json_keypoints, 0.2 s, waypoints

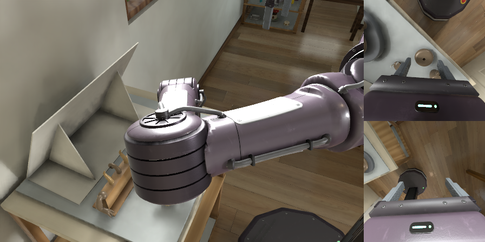R 445 -251 287, 0 0 -100, 0 -100 0, 110. L 367 288 53, 0 0 -100, -83 56 0, 70. Base. Camera 49 647 731, 48 -53 -70, -75 -67 -1
{"right": {"points": [445.3, -250.7, 406.7, 445.1, -185.8, 286.7, 445.1, -315.8, 286.7]}, "left": {"points": [366.9, 287.3, 173.0, 329.8, 312.9, 53.0, 404.2, 262.2, 53.0]}, "base": [0.0, 0.0, 0.000]}

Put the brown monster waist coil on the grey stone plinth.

{"right": {"points": [445.4, -250.9, 406.6, 445.3, -185.9, 286.6, 445.3, -315.9, 286.6]}, "left": {"points": [367.7, 286.2, 158.3, 330.7, 311.7, 38.3, 405.0, 261.0, 38.3]}}
